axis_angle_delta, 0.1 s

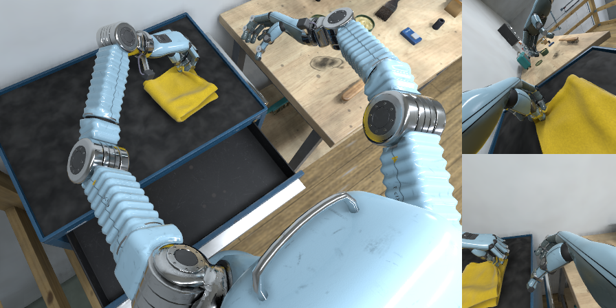R 685 136 1084, -44 52 -73, 85 50 -16, 70, tips 16 46 128, 25 132 127, 7 132 128, -11 133 123, -28 136 106. L 638 331 994, -1 1 -100, -76 64 2, 0, tips 16 -79 126, 26 -92 127, 6 -94 128, -11 -90 123, -27 -93 106. Camera 64 152 1709, 41 -1 -91, 17 -98 9

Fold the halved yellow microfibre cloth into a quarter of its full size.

right position: 0.0 0.0 0.0; gripper: 7.0; thumb: 0.0 0.0 0.0; index: 0.0 0.0 0.0; middle: 0.0 0.0 0.0; ring: 0.0 0.0 0.0; little: 0.0 0.0 0.0
left position: 0.0 0.0 0.2; thumb: 0.3 -2.3 -1.0; index: -0.4 1.5 -0.6; middle: -0.1 0.9 -0.3; ring: 0.0 0.0 0.0; little: 0.0 0.0 0.0
